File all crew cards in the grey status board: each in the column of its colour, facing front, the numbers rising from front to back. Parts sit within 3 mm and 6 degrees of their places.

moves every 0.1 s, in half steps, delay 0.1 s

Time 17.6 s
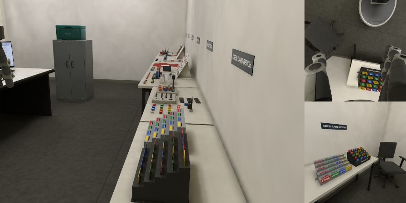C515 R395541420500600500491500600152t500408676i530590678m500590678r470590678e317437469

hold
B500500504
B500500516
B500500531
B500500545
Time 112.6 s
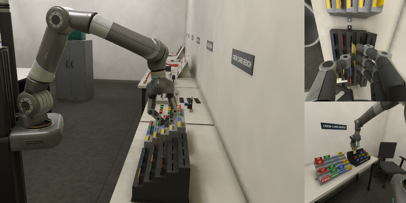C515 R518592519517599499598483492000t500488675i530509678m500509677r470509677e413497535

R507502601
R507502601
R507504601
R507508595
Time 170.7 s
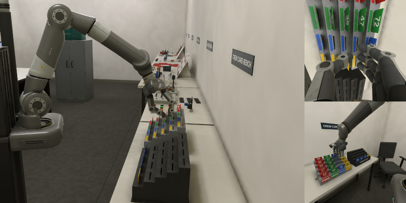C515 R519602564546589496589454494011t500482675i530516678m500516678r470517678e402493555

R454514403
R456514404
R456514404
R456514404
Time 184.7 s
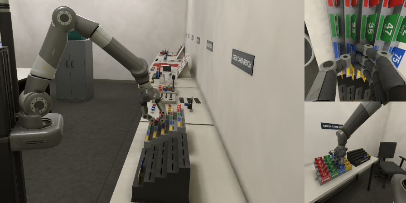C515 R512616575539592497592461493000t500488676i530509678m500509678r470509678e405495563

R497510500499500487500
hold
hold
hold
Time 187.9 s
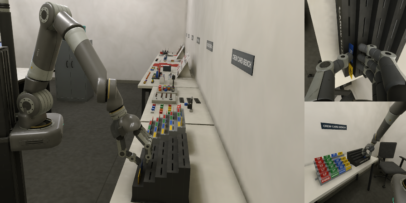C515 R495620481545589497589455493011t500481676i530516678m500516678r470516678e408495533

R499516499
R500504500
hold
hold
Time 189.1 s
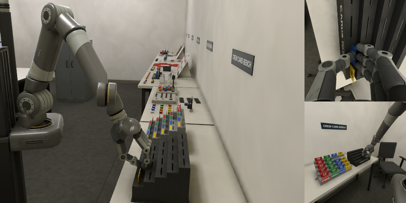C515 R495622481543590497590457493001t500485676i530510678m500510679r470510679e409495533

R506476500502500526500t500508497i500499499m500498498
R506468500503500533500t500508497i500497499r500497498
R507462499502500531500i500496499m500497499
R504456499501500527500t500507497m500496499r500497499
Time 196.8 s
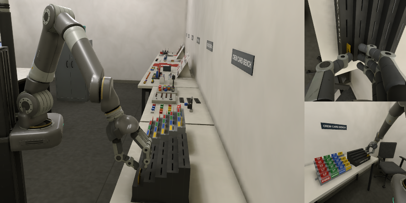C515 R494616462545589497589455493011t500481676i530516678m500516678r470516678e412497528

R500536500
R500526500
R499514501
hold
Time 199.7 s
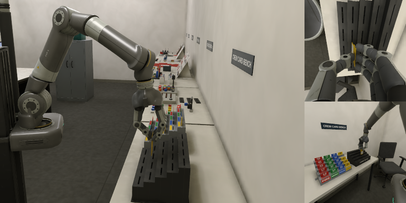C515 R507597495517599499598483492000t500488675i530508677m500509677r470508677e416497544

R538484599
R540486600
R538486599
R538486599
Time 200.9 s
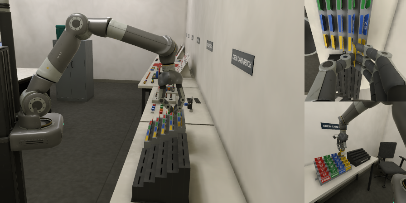C515 R530592554516599499598484492000t500488675i530508677m500509677r470508677e423503564

R501512501
hold
hold
R500510500
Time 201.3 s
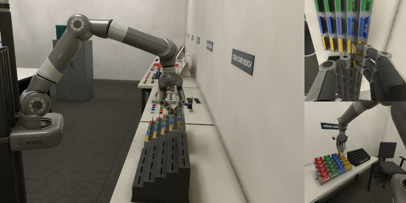C515 R530593555516599499598484492000t500488675i530508677m500509677r470508677e423504565

R500520500500502500500
R500526500500502497500
R500528500499500493500
R497530500499500484500
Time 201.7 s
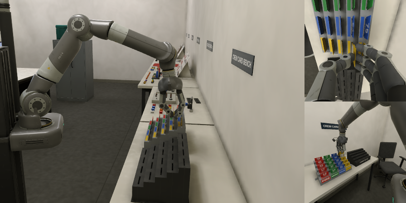C515 R530599555519598499598481492000t500488675i530508677m500509677r470508677e423504565

R496530501498500474500
R493528498498500472500
R494526500496500473500
R497524500498500477500
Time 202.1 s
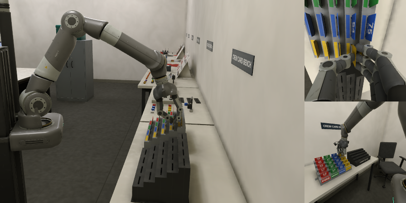C515 R530605555537593497593463492000t500488675i530509677m500509677r470509678e415500565

R497518500498500480500
R497508500499500487500
hold
hold
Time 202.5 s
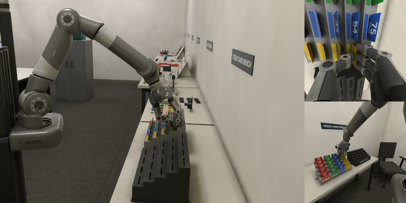C515 R529608555545589496589455492000t500488675i530509678m500509678r470509678e412498564

hold
Rt500505498i500497499m500498499r500497499
R503498500t500499500i500499500m500499500r500499500
R503496500t500498500i500501500m500501500r500501500
R500494500t500497500i500503500m500503500r500503500
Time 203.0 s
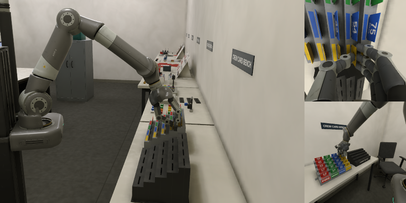C515 R530607555545589496589455493000t500487676i530510678m500510678r470510678e412498564

R500486500t500497500i500504500m500504500r500504500
R500476500t500497500i500504500m500504500r500504500
R500462500i500504500m500503500r500504500
R500452500t500498500m500503500
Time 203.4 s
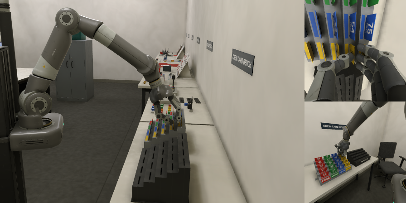C515 R530603555545589496589455493007t500483676i530514678m500514678r470514678e410497563

R499466499i500502500
Rr500501500
Rt500499500i500501500
hold
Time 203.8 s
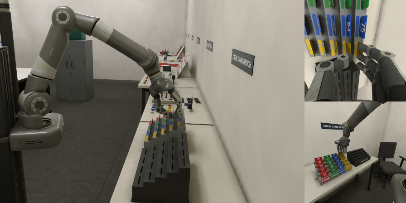C515 R530598555545589496589455493011t500482676i530516678m500516678r470516678e408496562

R499496501t500495500i500504500m500504500r500504500
R496480501t500487500i500512500m500512500r500513500e490498504
R492462500t500480500i500518500m500518500r500518500
R482444501t500475500i500524500m500520500r500519500
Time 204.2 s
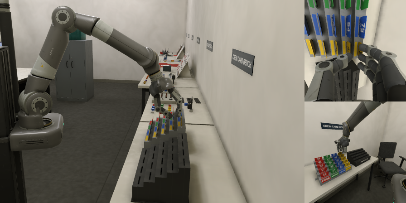C515 R529595555545589496589455493025t500475676i530523678m500523678r470523678e406495562

R472434502t500472500i500527500m500523501r500522500
R462432503t500471500i500527501m500527501r500526501
R456438503t500473500i500529500m500531500r500531500
R453446503t500473500i500527499m500527499r500532499
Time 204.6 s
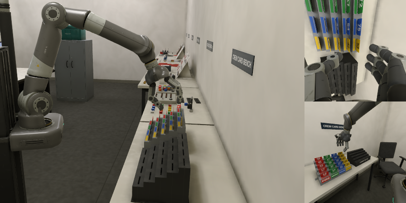C515 R522580555546589496588454493085t500444676i530555679m500552679r470552679e394491555

R453454503t500470499i500528499m500528499r500526499
R463464502t500476500i500522499m500520500r500519500
R474476502t500484499
R487490504t500494500i500505500m500507500r500507500
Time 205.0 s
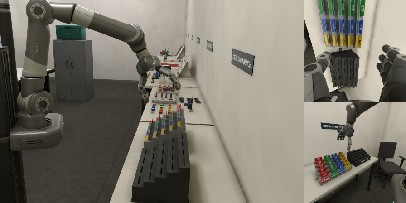C515 R513571556546589496588454492150t500412677i530588678m500585679r470584679e385489546

R496496501t500497499m500504499r500505499
hold
hold
hold
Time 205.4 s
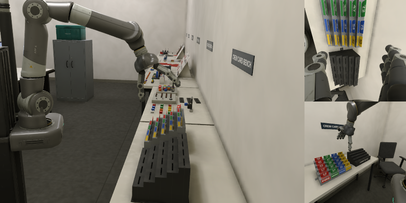C515 R512570556545589496589454493152t500408676i530591678m500590678r470590678e385489546

Rt500499500
hold
hold
hold
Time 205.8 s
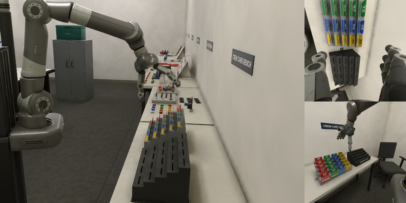C515 R512570556545589496589455493152t500407676i530591678m500590678r470590678e385489546

hold
hold
hold
hold
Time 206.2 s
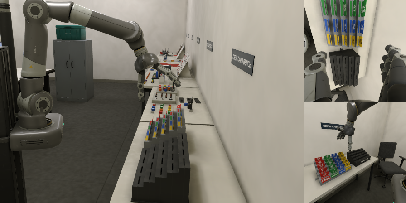C515 R512570556545589496589455493152t500407676i530591678m500590678r470590678e385489546

done
